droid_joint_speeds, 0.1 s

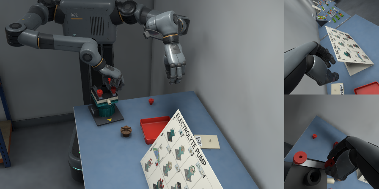R joints 82 36 -77 108 90 -49 -5, 451 150 181, -1 -1 -100, -4 100 -1, 19, tips 16 28 123, 25 63 124, 6 64 124, -14 43 56. L joints 57 74 -33 94 62 -86 47, 655 397 367, -1 0 -100, -94 -34 1, 24, tips 17 -26 124, 25 -67 124, 6 -67 124, -13 -41 66. Torso joints 682. Base. Camera 1760 263 1066, -82 2 -58, 0 100 2

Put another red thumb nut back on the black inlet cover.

[-0.65, -0.14, 0.23, 0.45, -2.11, -0.81, 2.66, 0.96, 0.000, 0.000, 0.000, 0.000, 0.000, 0.000, 0.000, 0.000, 0.000, 0.000, 0.000, 0.000, -0.03, 0.02, 0.01, 0.04, 0.00, 0.01, 0.02, 0.75, 0.000, 0.000, 0.000, 0.000, 0.000, 0.000, 0.000, 0.000, 0.000, 0.000, 0.000, 0.000, 0.009, 0.000, 0.000, 0.00]
